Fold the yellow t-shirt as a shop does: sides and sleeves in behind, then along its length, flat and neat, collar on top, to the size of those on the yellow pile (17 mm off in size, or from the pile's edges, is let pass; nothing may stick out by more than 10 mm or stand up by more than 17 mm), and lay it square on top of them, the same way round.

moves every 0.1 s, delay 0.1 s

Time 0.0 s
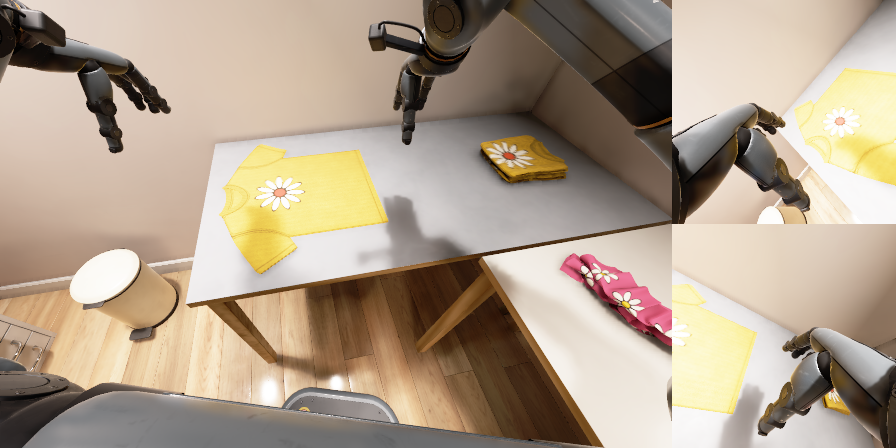C551 R531564364500600499510501600096t517487622i529606624m506607625r482607621e600543293 L417558347499600500491500400096t517513622i529394623m506393625r482393621e379571268

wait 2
R499500500500501501500
R497501501500502504500
R494502501501503506500
R492502502501504508500e501501499
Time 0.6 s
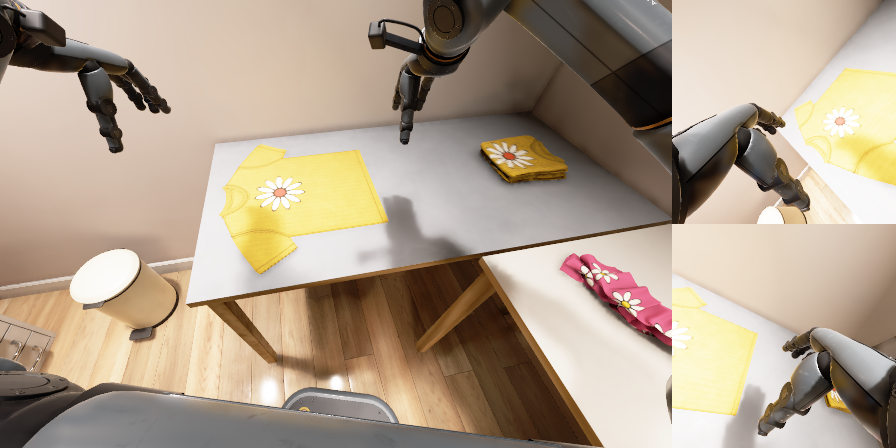C551 R530564364497600500512501599096t517487622i529606624m506607625r482607621e600544293 L417558347499600500491500400096t517513622i529394623m506393625r482393621e379571268

R490502502500505511500e500502500
R488502503500506514500e503504498
R486502503500508516500e503505498
R484501503500509518500e501506500
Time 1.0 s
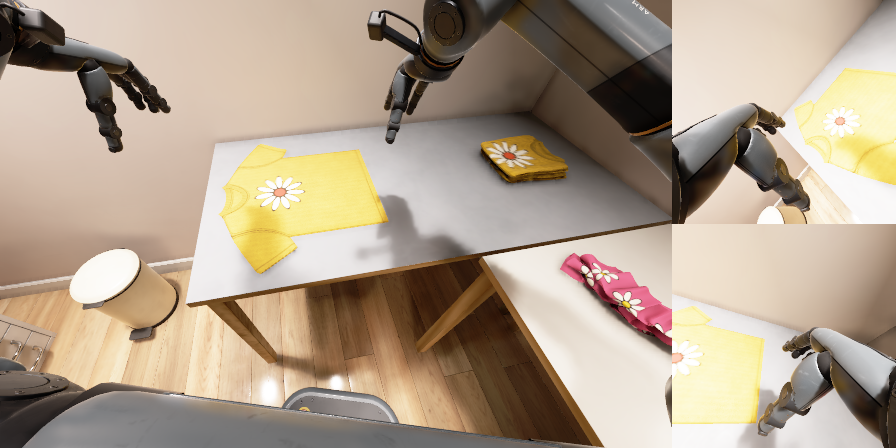C551 R525565365479598501519503598096t517487622i529606623m506607625r482607621e601545292 L417558347499600500491500400096t517513622i529394623m506393625r482393621e379571268

R483502503499510521500e502509499
R481500504498512524500e503507497
R481500504497513526500e503507498
R480496504495514528500e503509498
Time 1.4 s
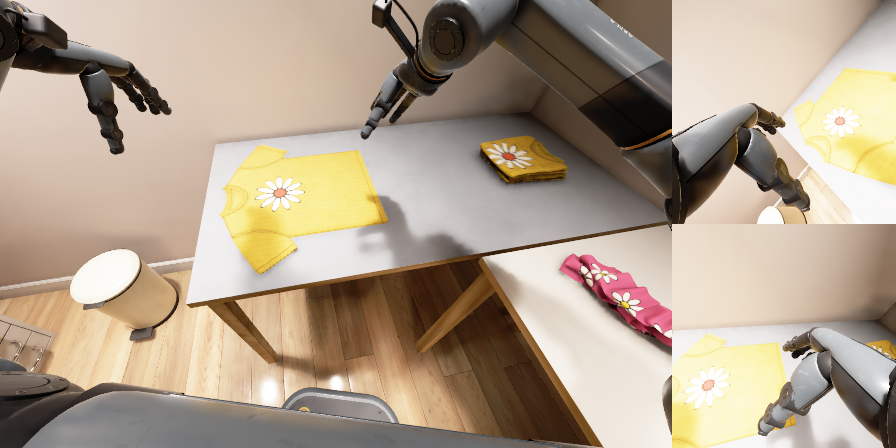C551 R516565367450586505533514593096t517487622i529606623m506607625r482607621e602548292 L417558347499600500491500400096t517513622i529394623m506393625r482393621e379571268

R480495503493515530500e503510498
R480494503491516532500e502511498
R481492503489516535500e503511497
R481489502486516537500e504510496
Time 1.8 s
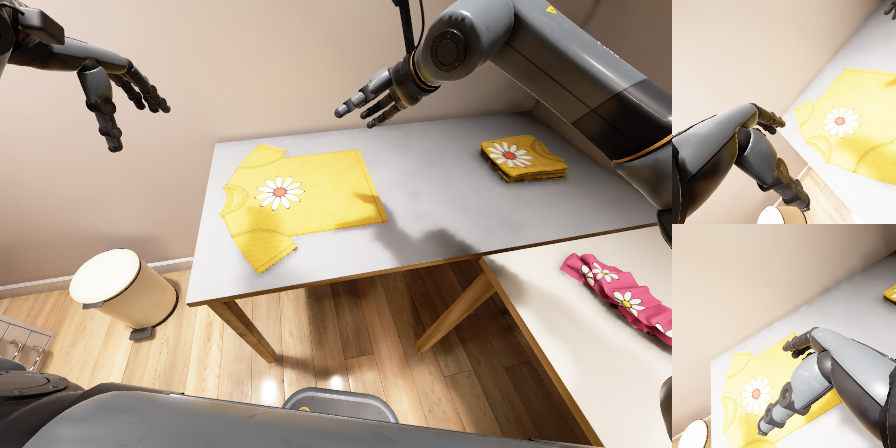C551 R506561368418556512541542581096t517487622i529606623m506607625r482607621e602552291 L417557347499600500491500400096t517513622i529394623m506393625r482393621e379571268

R482489500482516539500e502512497
R481486498477516543500e502511497
R480485496471516546500e502511497
R480483493463514549500e499512499
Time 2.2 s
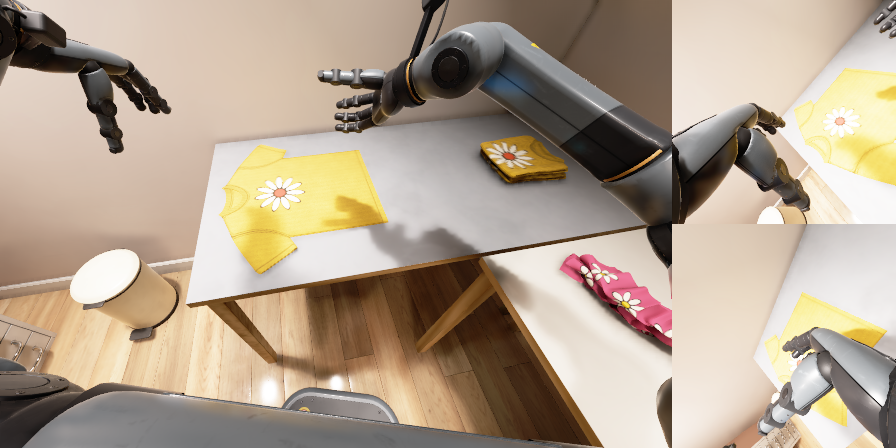C551 R497555369403506525519583553096t517487622i529606623m506607625r482607621e603556290 L417558347499600500491500400096t517513622i529394623m506393625r482393621e379571268

R479482492458510549500e497509501
R482484493458507544500e498506501
R485486496458505539500e497504502
R487489499458504535500e496503503
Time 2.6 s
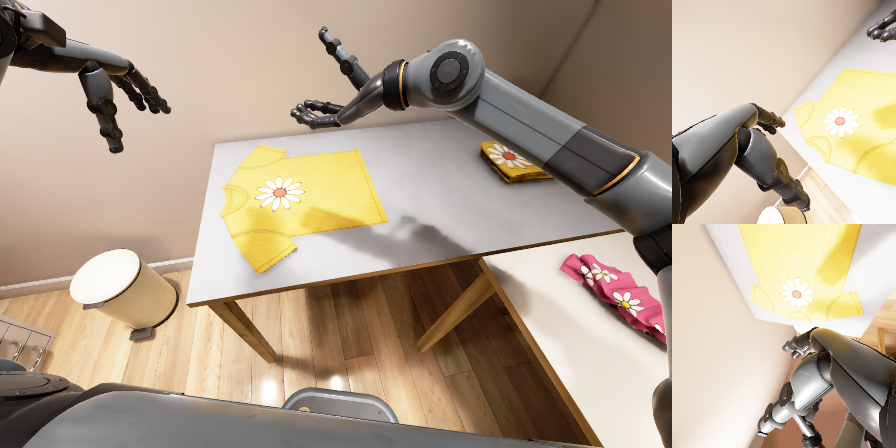C551 R489546366420467550460592496096t517487622i529606623m506607625r482607621e603559290 L417558347499600500491500400096t517513622i529394623m506393625r482393621e379571268

R489493503458504532500e495502504
R492499507457505530500e495503504
R494505511456506528500e495505503
R496512514456507526500e495504503
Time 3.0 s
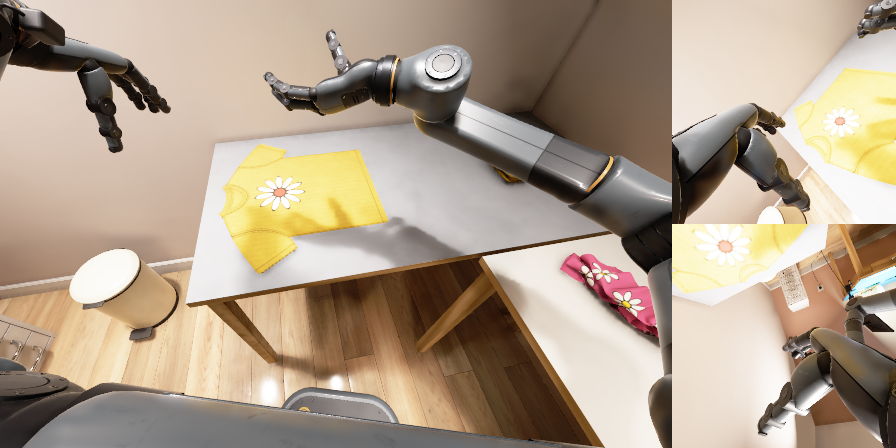C551 R486544370440475576424545454096t517487622i529606623m506607625r482607621e601560292 L417557347499600500491500400096t517513622i529394623m506393625r482393621e379570268

R498519516455508525500e496501503
R500524518454510523500
R502529520454512521500
R504533521454515520500
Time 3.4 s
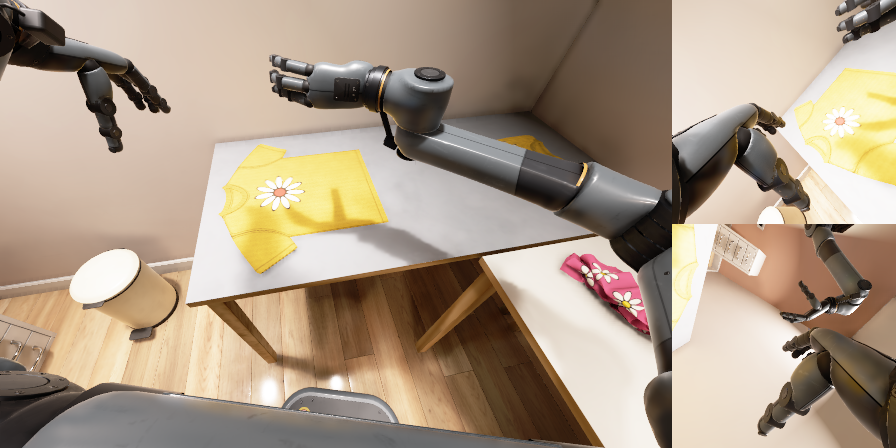C551 R485554378453515587412481456096t517487622i529606623m506607625r482607621e598561294 L417557347499600500491500400096t517513622i529394623m506393625r482393621e379570268

R508536521453519519500
R512536520454523516500e496498503
R516533516458525513500
R518528511463525509500
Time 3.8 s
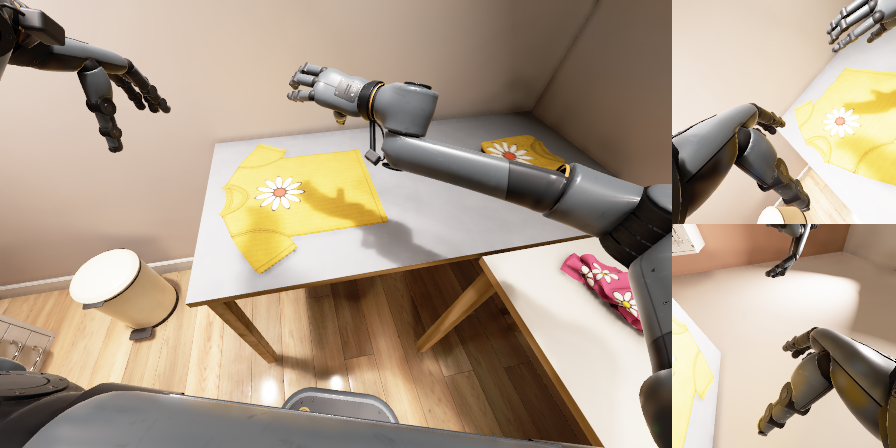C551 R490571386468562572417445511096t517487622i529606623m506607625r482607621e596560295 L417557347499600500491500400096t517513622i529394623m506393625r482393621e379570268

R520520507469525506500
R520515503474524503500e496497503
R520511500478522501500e496497503
R519509497480520501500e496498503
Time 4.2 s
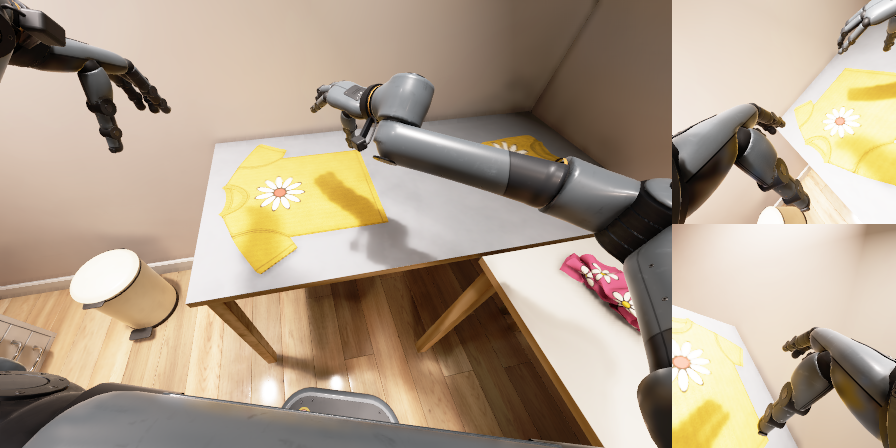C551 R498581388483587546435455562096t517487622i529606623m506607625r482607621e594559297 L417558347499600500491500400096t517513622i529394623m506393625r482393621e379571268

R518507494482519500500e496498503
R516507492483517499500
R515505491485515499500
R514504490487514499500
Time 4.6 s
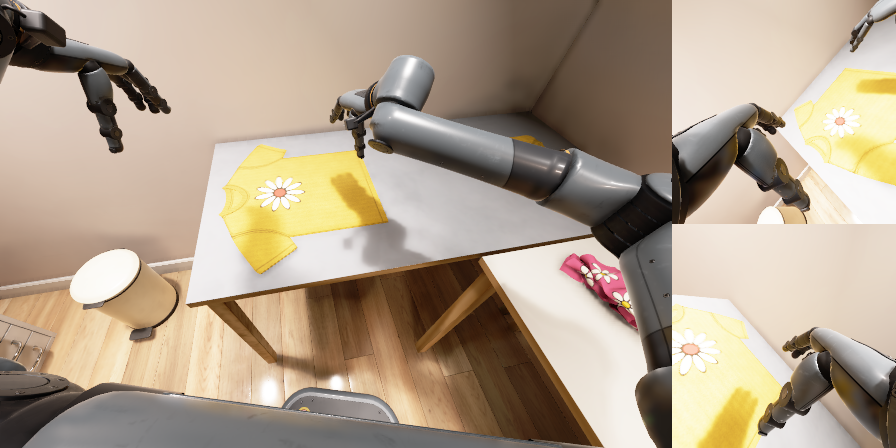C551 R506585385493597524456475586096t517487622i529606623m506607625r482607621e593558298 L417558347499600500491500400096t517513622i529394623m506393625r482393621e379571268

R512503490489513498500e497498502
R510502490490511498500e497499502
R509503491491509498500e498500501
R508501493493507498500
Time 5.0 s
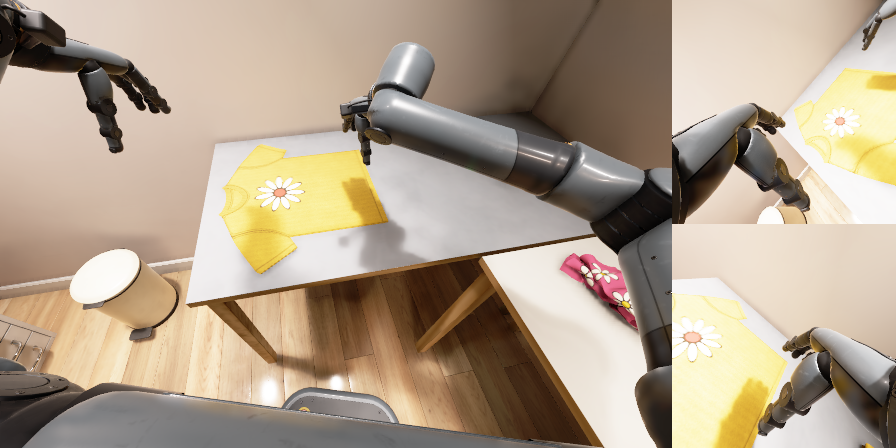C551 R512587380498600508472491596096t517487622i529606623m506607625r482607621e592557298 L417557347499600500491500400096t517513622i529394623m506393625r482393621e379570268

R506501493494506499500
R504501495496504499500
R503501497497503499500
hold
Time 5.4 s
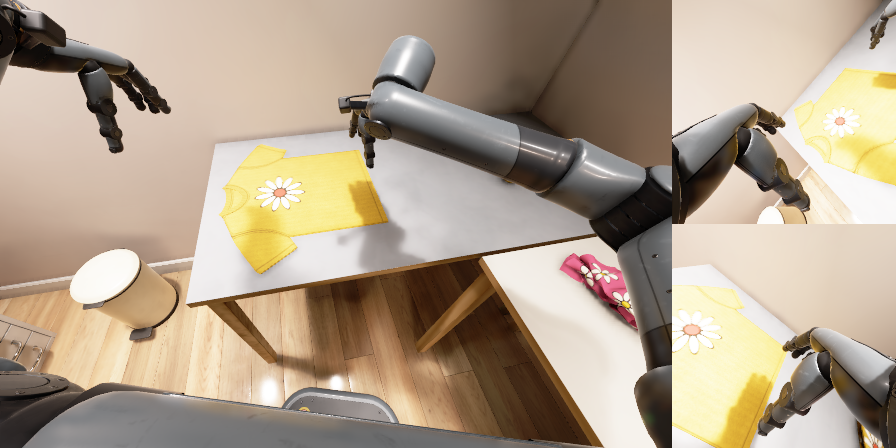C551 R514588377500600501480499598096t517487622i529606623m506607625r482607621e592557299 L417558347499600500491500400096t517513622i529394623m506393625r482393621e379571268

hold
hold
B504500500
B515500500
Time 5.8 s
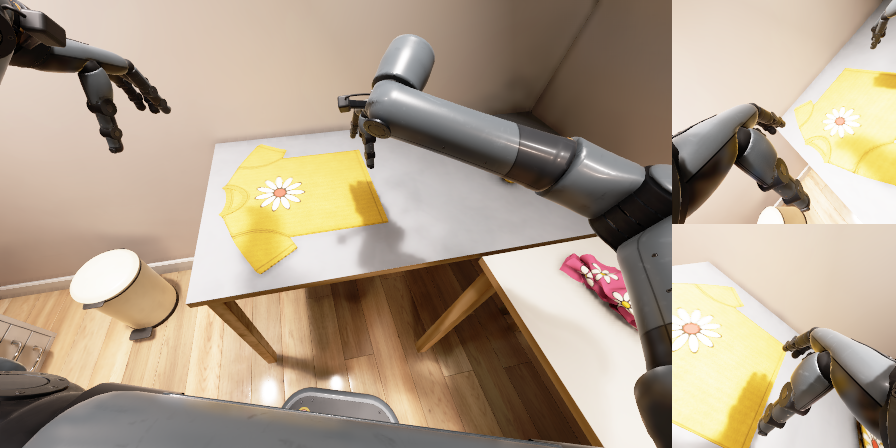C551 R514588377500600500481500598096t517487622i529606623m506607625r482607621e591556299 L417558347499600500491500400096t517513622i529394623m506393625r482393621e379571268

B531500500
R501503504 B544500500
B553500500
B556500500
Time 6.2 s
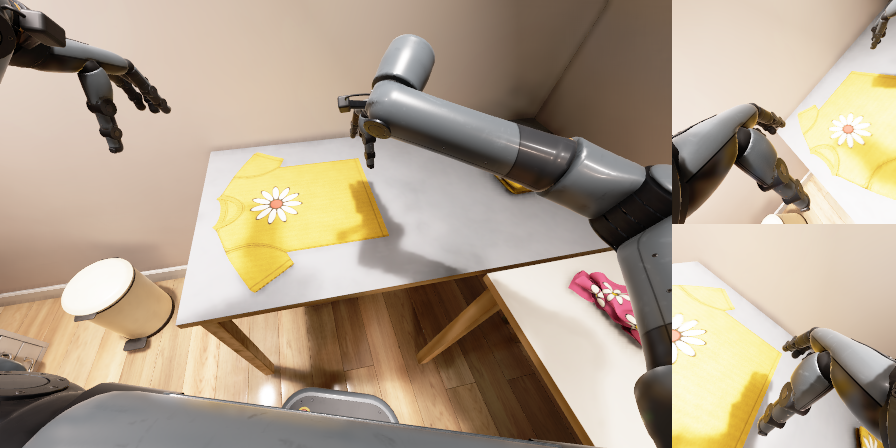C551 R514588377500600500481500598096t517487622i529606623m506607625r482607621e591556296 L417558347499600500491500400096t517513622i529394623m506393625r482393621e379571265

B553500501
B543500501
B531500501
B515500500
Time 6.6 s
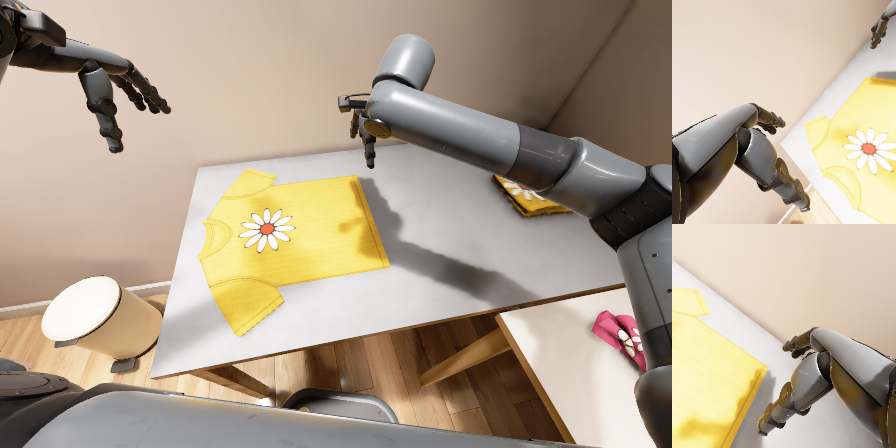C551 R514588376500600499481501598096t517487622i529606623m506607625r482607621e591556296 L417558347499600499491499400096t517513622i529394623m506393625r482393621e379570265

hold
hold
hold
hold
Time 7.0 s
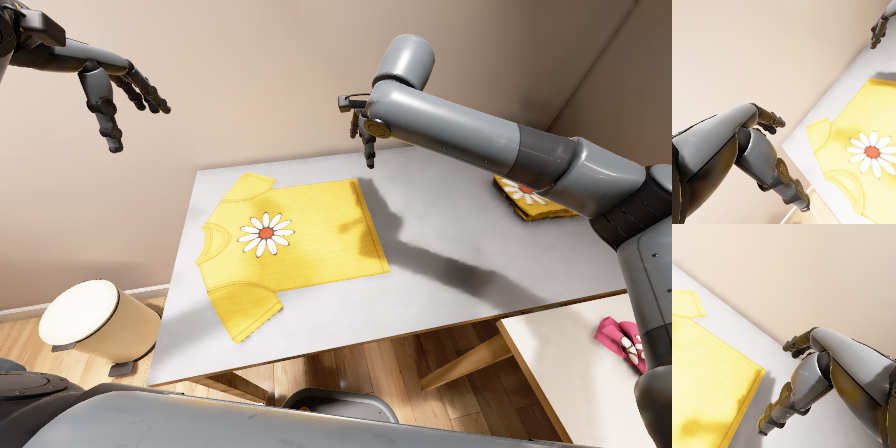C551 R514587377500600500481500598096t517487622i529606623m506607625r482607621e592556300 L417557347499600500491500400096t517513622i529394623m506393625r482393621e379571269

hold
hold
hold
hold
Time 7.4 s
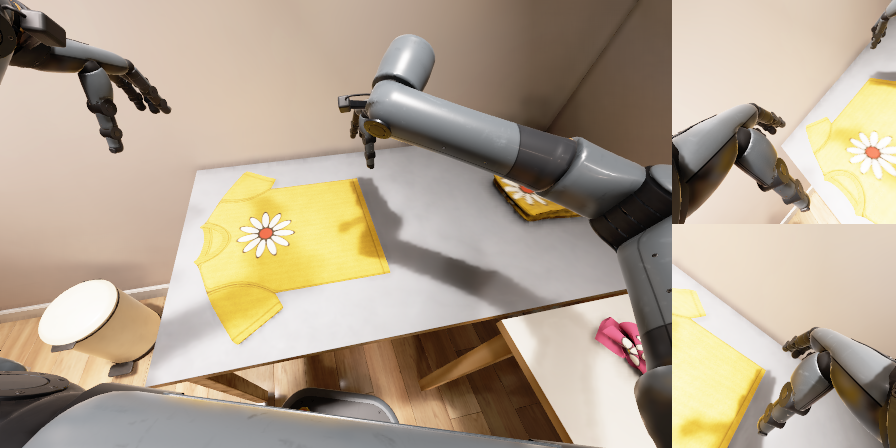C551 R514588377500600500481500598096t517487622i529606623m506607625r482607621e592556299 L417558347499600500491500400096t517513622i529394623m506393625r482393621e379571268

hold
R500510503t500501501i500499501m500498500r500498500 L501517507500496500500t500499501i500501501m500502500r500502500e494496487
R499519505t500504501i500496501m500495500r500495500 L502534513500493500500t500496501i500504501m500505500r500505500e494498484
R499522505m500495500 L502541515500492500500
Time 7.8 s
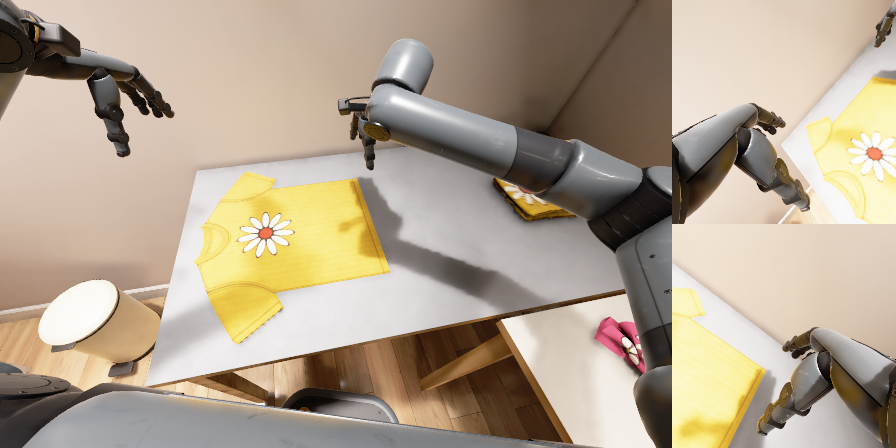C551 R514590378500600500481500598096t517488622i529605624m506606625r482606621e591557299 L417562349499600500494500400096t517512622i529395624m506394625r482394621e378570266

R498521505t500507501i499492501m500493500r501494500 L502539515500492499500t500493501i499507501m500507500r501507500
R499521505t500509501r500495500 L502538514500492499500t500492501i499506500
R499520504m500493500r501493500 L502536513501492500500t500493501i500505500m500507500r501507500
R499518504t500506500i500496500m500495500 L502535512501493500500t500495500i500504500m500505500
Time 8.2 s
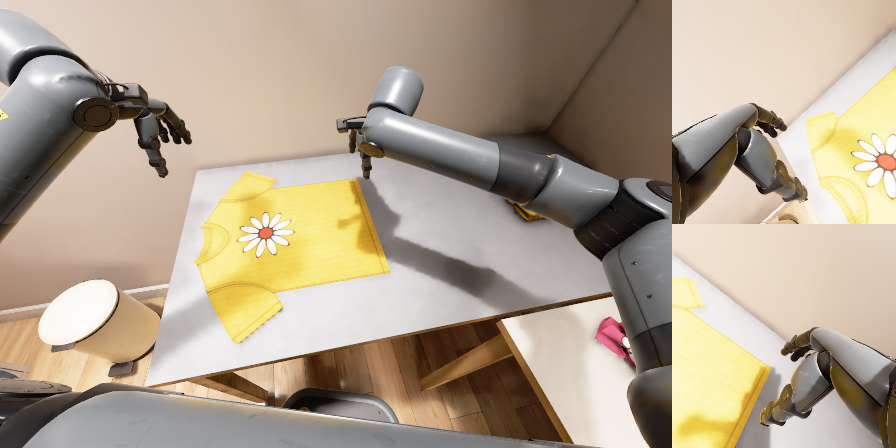C551 R514599380500600500481500598084t517497624i528596625m506599625r483598621e590561299 L418579355500600499506499400084t517503624i528403625m506402625r483402621e378573263

R499519504t500505500i500496500m500495500r500495500 L502533511500494500500t500496500i500505500m500505500r500505500
R500518504t500505500i500496500m500495500r500495500 L501532511500495500500t500496500i500505500m500505500r500505500
R500516503t500506500i500496500m500495500r500495500 L501530510501495500500t500495500i500505500m500505500r500505500
R499515502i500496500m500495500r500495500 L501529508501496500500t500495500i500505500m500505500r500505500
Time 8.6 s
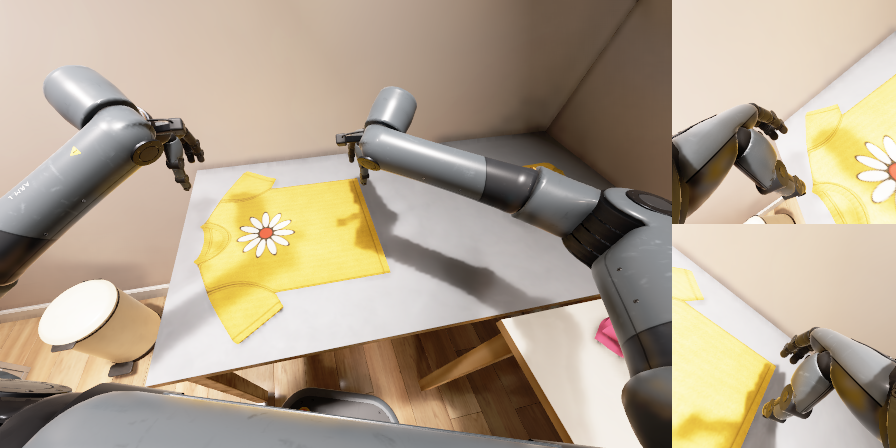C551 R514607381500600500481500598072t517503624i528592625m506592624r483592621e589565299 L419593360500600499515499401074t517498624i528409625m506408625r483408621e379577263

R499515502t500505500i500496500m500495500r500495500 L501528506500497500500t500496500i500505500m500505500r500505500
R500515502t499504500i500496500m500495500r500495500 L501526505500498500500t500496500i500505500m500505500r500505500
R500514502t499504500i500496500m500495500r500495500 L501525505500499500500t500496500i500505500m500505500r500505500
R500512501t500504500i500496500m500495500r500496500e499502500 L500524504t500496500i500504500m500505500r500504500
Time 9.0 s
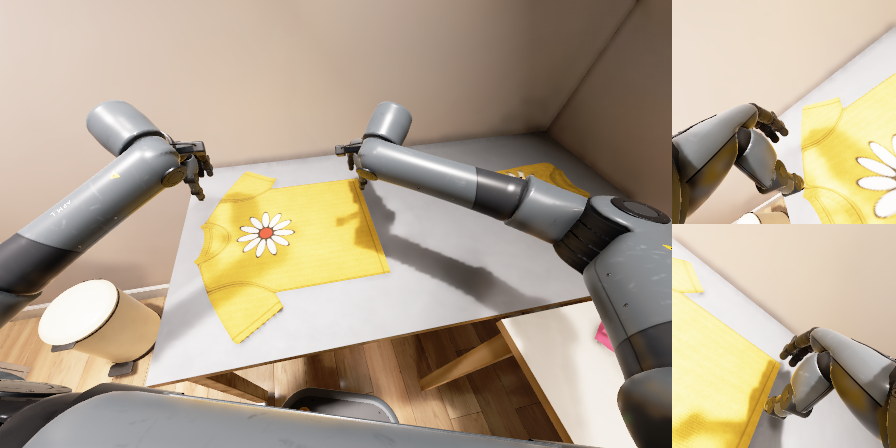C551 R513614382500600500481500598061t517509624i527587625m506586625r484586621e588568298 L419605363500600500519500402062t517493624i527415625m506414625r484414621e381581263

R500512501t500504500i500496500m500495500r500496500 L500522503t499496500i500504500m500505500r500504500
R500511501i500496500r500497500 L500521502t499496500m500503500
R500511501t500503500i500496500m500497500r500497500 L500520502i500502500m500501500r500503500
R500510501i500499500m500499500 L501519502t501486498i499508499m500504499
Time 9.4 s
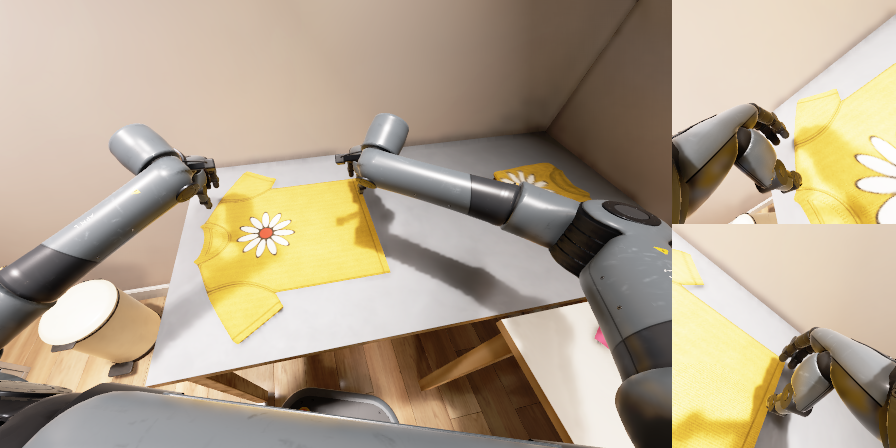C551 R513619383500600500481500598052t517513624i527582625m506581625r484581621e587570298 L419615364500600499519499402053t517489624i527419625m506419625r484419621e382584262

R500509501t501510499i500495499m500497499r500498500 L501517502t500497500i500503500m500502500r500502500
R500509501t500501500i500499500m500499500 L500516501500499500500t500496500i500503500m500503500
R500508500t500507500i500495500m500497500 L500514501t500504501i500498501m500500501r500501500
Rt499496500i500499500m500500501 L500509500
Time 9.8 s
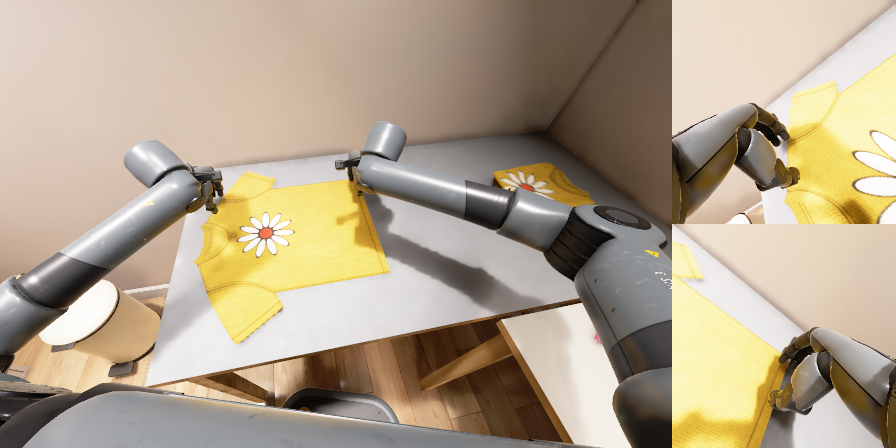C551 R513623383500600500481500598044t517518623i526579625m506578624r485579621e586572298 L420622365500600499519499402043t517483623i526423625m506422624r485421621e383587261

Lt500502500
Rt500496500i500501500m500501500
hold
R500501500 L500501500
R501506500 L501506499
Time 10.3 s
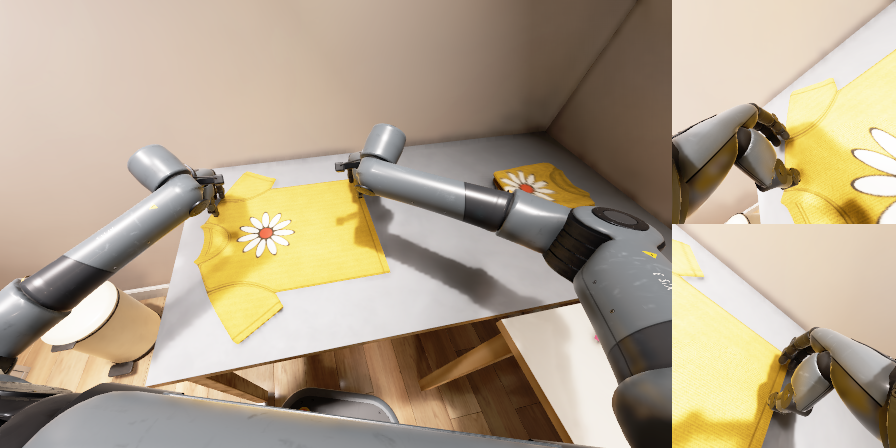C551 R513624383500600500481500598046t517515623i526578625m506578625r485579621e586572298 L420624365500600499520499402047t517485624i526422625m506421625r485421621e384588261

R501511500 L502511498
R500511500 L502511498
R500509500 L501509499
R501506500 L500506500
